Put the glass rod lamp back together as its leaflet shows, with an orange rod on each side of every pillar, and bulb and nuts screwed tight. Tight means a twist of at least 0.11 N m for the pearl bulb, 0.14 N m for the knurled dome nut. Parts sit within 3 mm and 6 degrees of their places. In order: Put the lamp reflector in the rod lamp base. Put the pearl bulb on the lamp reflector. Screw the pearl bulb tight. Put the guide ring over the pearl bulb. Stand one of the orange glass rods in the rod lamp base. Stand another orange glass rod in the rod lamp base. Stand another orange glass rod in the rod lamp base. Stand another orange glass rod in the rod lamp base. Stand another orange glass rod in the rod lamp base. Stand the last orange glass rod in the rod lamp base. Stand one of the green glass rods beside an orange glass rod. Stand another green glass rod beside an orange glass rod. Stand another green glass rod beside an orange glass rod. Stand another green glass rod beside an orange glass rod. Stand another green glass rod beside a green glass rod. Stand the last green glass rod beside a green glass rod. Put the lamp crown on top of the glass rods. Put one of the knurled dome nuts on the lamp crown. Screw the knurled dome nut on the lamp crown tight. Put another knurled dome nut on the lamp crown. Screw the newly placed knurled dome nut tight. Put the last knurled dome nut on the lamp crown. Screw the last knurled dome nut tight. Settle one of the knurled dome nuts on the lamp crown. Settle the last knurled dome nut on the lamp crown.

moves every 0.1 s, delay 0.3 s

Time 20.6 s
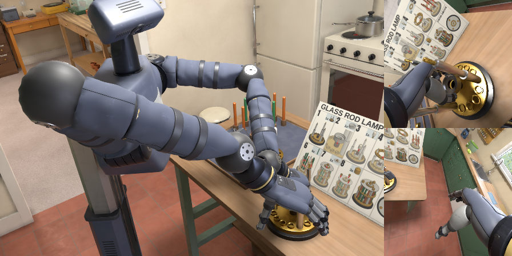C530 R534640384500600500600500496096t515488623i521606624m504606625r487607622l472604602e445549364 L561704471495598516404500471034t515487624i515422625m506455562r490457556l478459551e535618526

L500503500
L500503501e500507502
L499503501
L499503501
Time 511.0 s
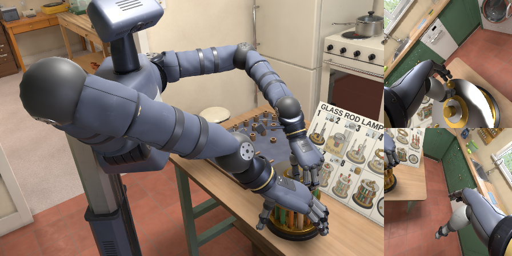C530 R534640384500600500600500496096t515488623i521606624m504606625r487607622l472604602e446548364 L561674454500600500467500594030t514476625i524431625m506431626r490458560l478460554e535607553

Lr500500502l501500504
Lr500500502l500500502
hold
hold
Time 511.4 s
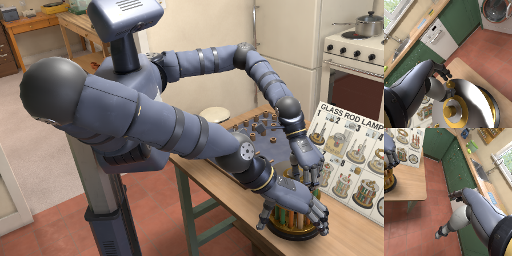C530 R534640384500600500600500496096t515488623i521606624m504606625r487607622l472604602e446548364 L561674454500600500467500594029t515475625i524431625m506431626r490459565l479461559e535607553

L500501500500498500500
L500501501500495500500
L500500500500492500500
L500499500500489500500
L500500500500486500500
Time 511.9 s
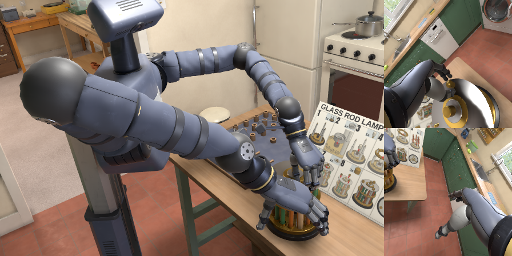C530 R534640384500600500600500496096t515488623i521606624m504606625r487607622l472604602e446548364 L561674455500600500464500593029t515475625i524431625m506431626r490459566l479461559e535607553

L500500500500484500500
L500500500500483500500
L499500500500483500500
L499500501500483500500
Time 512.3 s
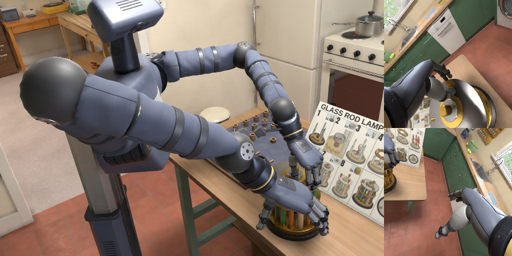C530 R534640384500600500600500496096t515488623i521606624m504606625r487607622l472604602e446548364 L562674455500600500446500584029t515475625i524431625m506431626r490459566l479461559e535606552

L500499500500482499500
L501499500500482499500
L500500500500482500500
L500500500500482500500
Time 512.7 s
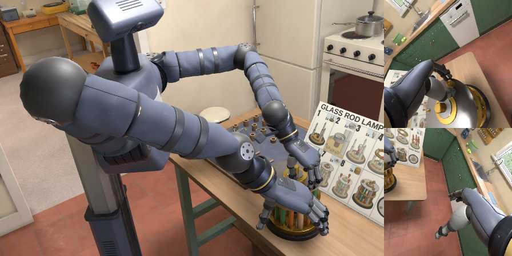C530 R534640384500600500600500496096t515488623i521606624m504606625r487607622l472604602e446548364 L562674455500600500425500567029t515475625i524431625m506431626r490459566l479461559e535607550

L500500500501483500500
L500500500501483500500
L499500500500482500500
L500500500500482500500
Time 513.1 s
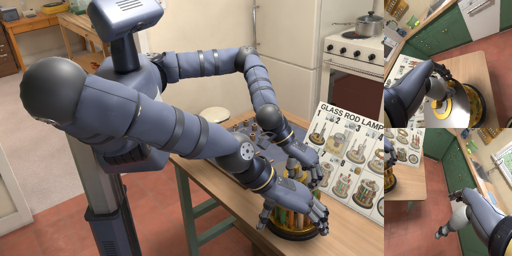C530 R534640384500600500600500496096t515488623i521606624m504606625r487607622l472604602e446548364 L562674455500600499412501547029t515475625i524431625m506431626r490459566l479461559e536609547

L500500500500483500500
L500500500500483500500
L500500500501482500500
L499501500501482500500
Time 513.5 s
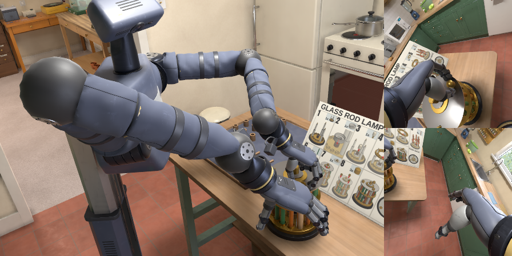C530 R534640384500600500600500496096t515488623i521606624m504606625r487607622l472604602e446548364 L562674455500600499402500519029t515475625i524431625m506431626r490459566l479461559e536610540

L499501500500482500500
L500500500500483500500
L500499500500483500500
L500499500500482500500
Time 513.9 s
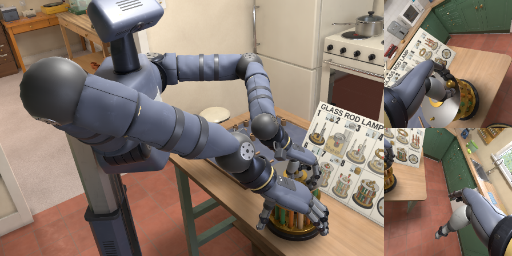C530 R534640384500600500600500496096t515488623i521606624m504606625r487607622l472604602e446548364 L561674455500600500400500492029t515475625i524431625m506431626r490459566l479461559e536611533

L500500500500482500500
L500500500501483500500e497510485
L500500501501483500500
L500500500500482500500
